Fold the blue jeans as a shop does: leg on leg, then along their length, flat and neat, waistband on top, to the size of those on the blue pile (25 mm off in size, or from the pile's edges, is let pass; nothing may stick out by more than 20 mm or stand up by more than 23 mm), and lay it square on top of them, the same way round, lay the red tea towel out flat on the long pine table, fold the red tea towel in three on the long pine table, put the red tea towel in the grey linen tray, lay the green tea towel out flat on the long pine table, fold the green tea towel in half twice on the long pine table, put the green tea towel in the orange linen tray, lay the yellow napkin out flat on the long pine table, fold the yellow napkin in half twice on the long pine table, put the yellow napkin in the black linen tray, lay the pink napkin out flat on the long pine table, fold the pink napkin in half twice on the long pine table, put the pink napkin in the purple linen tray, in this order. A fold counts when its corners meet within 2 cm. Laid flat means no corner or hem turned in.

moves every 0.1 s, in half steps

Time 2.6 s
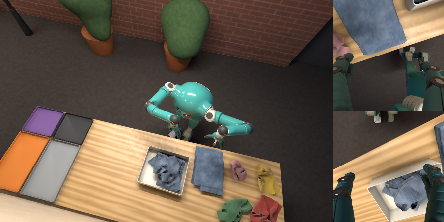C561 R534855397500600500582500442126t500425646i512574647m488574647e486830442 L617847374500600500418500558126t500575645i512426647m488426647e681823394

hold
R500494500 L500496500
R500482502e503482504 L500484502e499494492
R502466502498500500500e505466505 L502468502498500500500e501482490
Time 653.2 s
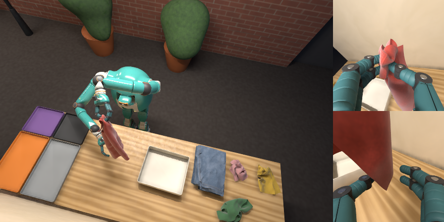C561 R412865354561526425422500437042t500470645i512529647m488529647e328857455 L426741368519534408406532492004t500506641i512484647m488487646e480754434

hold
Rt500505500i500495500m500495500
Rt500505500i500495500m500495500
Rt500504500i500495500m500495500
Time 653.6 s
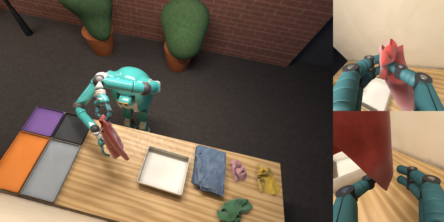C561 R412865354561526425422500437030t500476645i512523647m488523647e328857455 L426741368519534408406532492004t500506641i512484647m488487646e480754434

Rt500504500i500495500m500495500
Rt500504500i500495500m500495500
Rt500504500i500495500m500495500
Rt500504500i500495500m500495500
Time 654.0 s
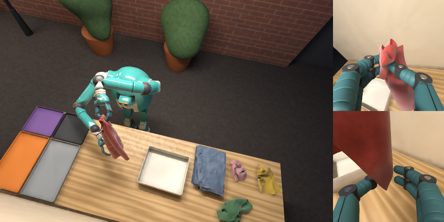C561 R412865354561526425422500437019t500481645i512517647m488517647e328857455 L426741368519534408406532492004t500506641i512484647m488487646e480754434

Rt500504500i500495500m500495500
Rt500504500i500495500m500495500
Rt500504500i500495500m500495500
Rt500504500i500495500m500495500
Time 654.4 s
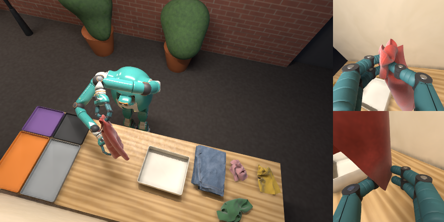C561 R412865354561526425422500437009t500486645i512511647m488512647e328857455 L426741368519534408406532492004t500506641i512484647m488487646e480754434

Rt500504500i500495500m500495500
Rt500504500i500495500m500495500
Rt500504500i500495500m500495500
Rt500504500i500495500m500494500
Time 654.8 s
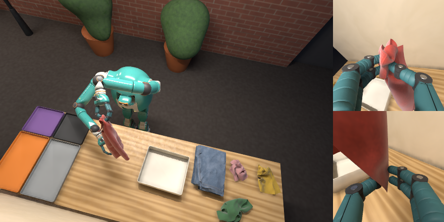C561 R412865354561526425422500437000t500490645i512506647m488506647e328857455 L426741368519534408406532492004t500506641i512484647m488487646e480754434

Rt500504500i500495500m500494500
Rt500504501i500495500m500494500
Rt500505500
Rt500503499i500497499m500497499
Rt500513493i500488494m500489494
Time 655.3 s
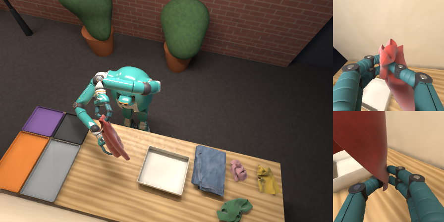C561 R412865354561526425422500437000t500491647i512505649m488503648e328857455 L426741368519534408406532492004t500506641i512484647m488487646e480754434

Rt500523487i500480490m500482490
Rt500529482i500475486m500477486
Rt500528483i500476487m500478487
hold
hold
Rt500526484
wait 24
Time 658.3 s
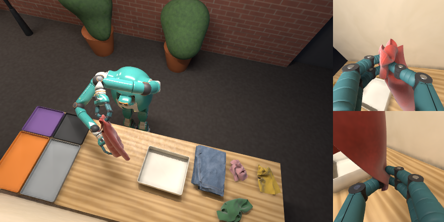C561 R412865354561526425422500437000t500494645i512502647m488501647e328857455 L426741368519534408406532492004t500506641i512484647m488487646e480754434

R490492502498502500500 L509504496500504502500
R480482504497502503500 L519508494500508502500
R469470509497502507500 L534512488500514502500
R457454511496502511500 L543514482501522504500
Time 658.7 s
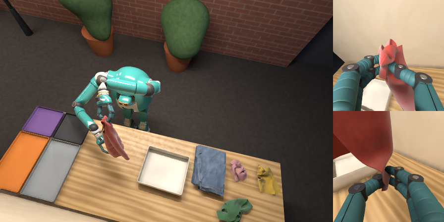C561 R408861355559526424422497438000t500494645i512502647m488501647e325855457 L429742366513534407405531498004t500506641i512484647m488487646e488755431

R448442513495502513500e454438516 L555522480503526505500
R442434515495502513500 L561530479503530505500
R444428514495502515500 L558532477503532503500
R450424513493502516500 L555534478503532503500
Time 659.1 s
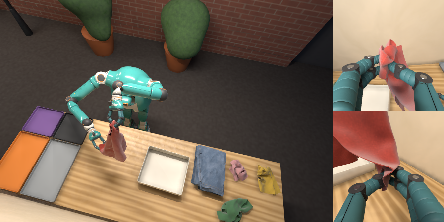C561 R396848358555529422421486440000t500494645i512502647m488501647e316841461 L441748362492536407406528519004t500506641i512484647m488487646e511762427

R455420512493502516500 L549532479503532505500
R462418512493502516500 L543534480503532505500
R470416511495502515500 L533536485505528503500
R473414510495500515500 L528540488506524499500
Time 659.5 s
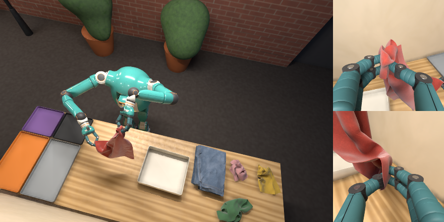C561 R387830361550531419423474442000t500494645i512501647m488501647e311828464 L450756358470538412412524541004t500507642i512484647m488487646e529772426

R477410509495498515500 L524542489503522497500t500482491
R480408511495498515500 L522546487503522497500
R482408512495498515500 L522550487506522499500
R481408514495498515500 L524552487506522499500t500482490m500519492
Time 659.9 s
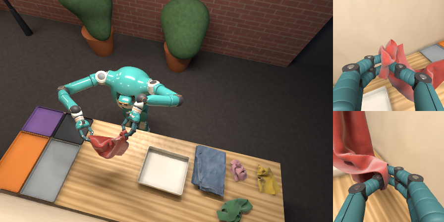C561 R382810363547534419427463442000t500494645i512501647m488501647e310815465 L455766356457541420420524555004t500507642i512484647m488487646e539780428

R485406514495498515500 L518554490505522497500i500520491
R489404515496500517500 L513554495505522497500
R493406514496500517500 L514554497505522497500t500481489m500519491e530524514
R497408513495498515500 L514556497503522497500
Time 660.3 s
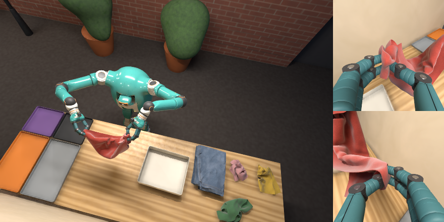C561 R380790366543537418433452443000t500494645i512501647m488501647e312804465 L458778354445545429431524568004t500507642i512485646m488487646e546786430

R501406512495498515500 L507556496504522499500
R502410510495500515500 L503560493506520499500
R506408507495500513500 L497556497506518501500
R508410507495500513500 L494558499504518501500
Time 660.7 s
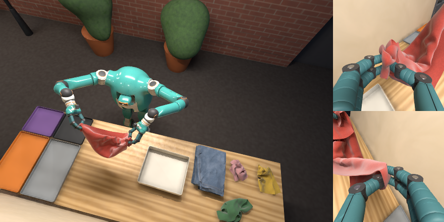C561 R380770368540538417439443444000t500495645i512501647m488502647e318793462 L458790354436548440442521579004t500507643i512485646m488487646e550792431

R511410506495500513500 L490560500504518501500
R517410504495500513500 L484558501504518501500
R522412506497500513500 L478560505504518501500
R524416507497500513500 L475560507504518501500e500520490
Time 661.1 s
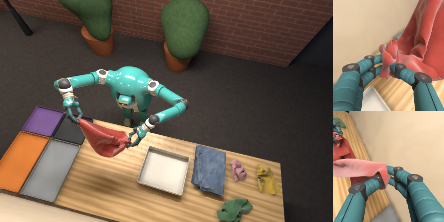C561 R383751370537540416446436446000t500495645i512501647m488502647e328781458 L455803354428549451453518586004t500507643i512485646m488488646e551798429

R528424506497500513500 L475554507504516501500
R528436504496500511500 L479544507504514501500
R524446505495500507500 L485528505502510500500
R515466501497500505500 L488522503502506500500
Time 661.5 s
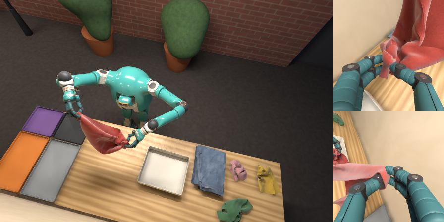C561 R389736371534541415451431447000t500495645i512500647m488502647e339771456 L450813356423550459462516591004t500507643i512485646m488488646e550802427

R506484499 L494514501
hold
L500500500
hold
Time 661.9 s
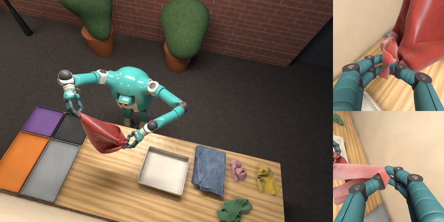C561 R390734371534541415452430447000t500495645i512500647m488502647e341769456 L449815356423550461463515592004t500507643i512485646m488488646e550803426

hold
hold
hold
hold
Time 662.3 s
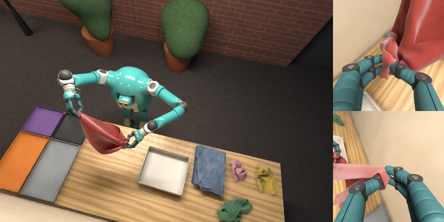C561 R390734371534540415452430448000t500495645i512500647m488502647e341769456 L449814356423550461463515592004t500507643i512485646m488488646e550802426

hold
hold
Lt500482490i500518492m500517492
Lt500499498i500503498m500502498
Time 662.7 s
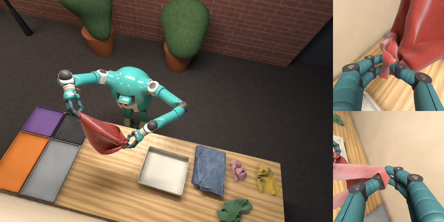C561 R390734371534540415452430448000t500495645i512500647m488502647e341769456 L449814356423550461463515592004t500507643i512485646m488488646e550802426

Lt500525503i500481501m500479501
Lt500534504i500468501m500466501
Lt500541501i500468500m500465500
Lt500524499i500480499m500479499
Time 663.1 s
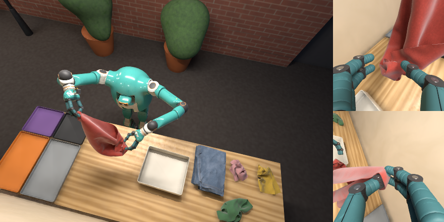C561 R390734371534540415452430448000t500495645i512500647m488502647e340769456 L449814356423550461463515592062t500539647i512460648m488460647e550802426

Lt500511499i500492499m500492499
Lt500501500i500498500
hold
hold
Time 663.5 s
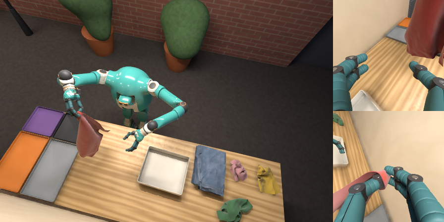C561 R390734371534540415452430448000t500495645i512500647m488502647e340769456 L449814356423550461463515592080t500549645i512452647m488452646e550802426

hold
hold
hold
hold
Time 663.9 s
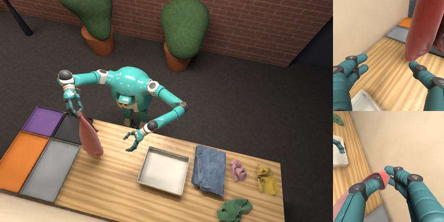C561 R390734371534540415452430448000t500495645i512500647m488502647e340769456 L449814356423550461463515592080t500549645i512452647m488452646e550802426

hold
hold
hold
hold
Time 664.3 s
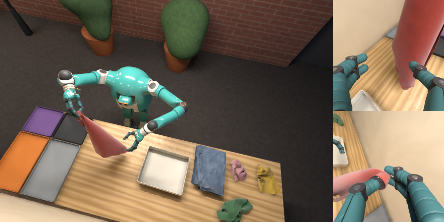C561 R390734371534540415452430448000t500495645i512500647m488502647e340769456 L449814356423550461463515592080t500549645i512452647m488452646e550802426

hold
hold
hold
hold
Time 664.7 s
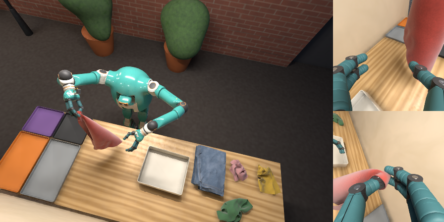C561 R390734371534540415452430448000t500495645i512500647m488502647e340769456 L449814356423550461463515592080t500549645i512452647m488452646e550802426

hold
hold
hold
hold
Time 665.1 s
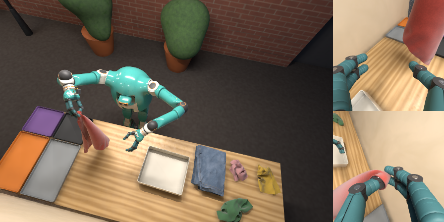C561 R390734371534540415452430448000t500495645i512500647m488502647e340769456 L449814356423550461463515592080t500549645i512452647m488452646e550802426

hold
hold
hold
hold
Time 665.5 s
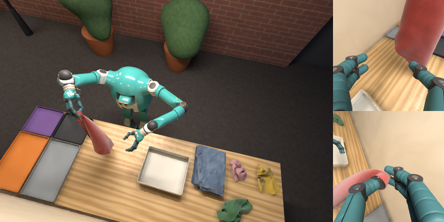C561 R390734371534540415452430448000t500495645i512500647m488502647e340769456 L449814356423550461463515592080t500549645i512452647m488452646e550802426

hold
hold
hold
hold
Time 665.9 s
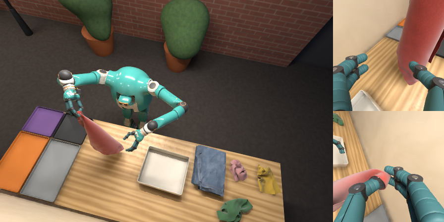C561 R390734371534540415452430448000t500495645i512500647m488502647e340769456 L449814356423550461463515592080t500549645i512452647m488452646e550802426

hold
hold
hold
hold
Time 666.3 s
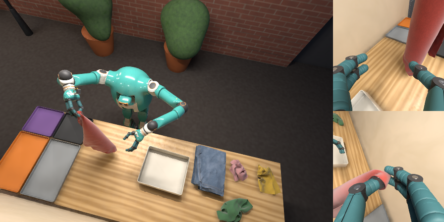C561 R390734371534540415452430448000t500495645i512500647m488502647e340769456 L449814356423550461463515592080t500549645i512452647m488452646e550802426

hold
hold
hold
hold
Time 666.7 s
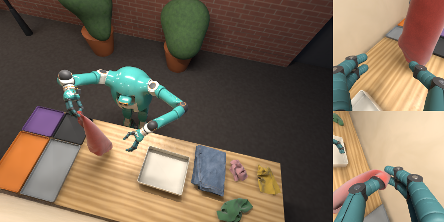C561 R390734371534540415452430448000t500495645i512500647m488502647e340769456 L449814356423550461463515592080t500549645i512452647m488452646e550802426

hold
hold
hold
hold
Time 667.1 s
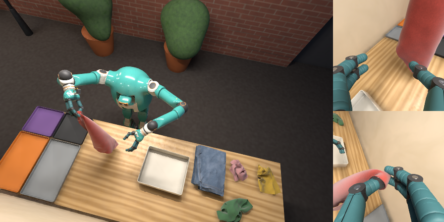C561 R390734371534540415452430448000t500495645i512500647m488502647e340769456 L449814356423550461463515592080t500549645i512452647m488452646e550802426

hold
hold
hold
hold
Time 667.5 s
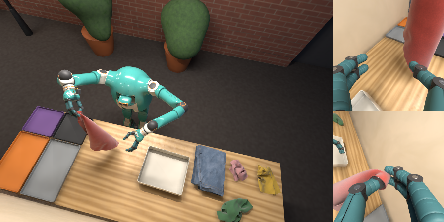C561 R390734371534540415452430448000t500495645i512500647m488502647e340769456 L449814356423550461463515592080t500549645i512452647m488452646e550802426

hold
hold
hold
hold
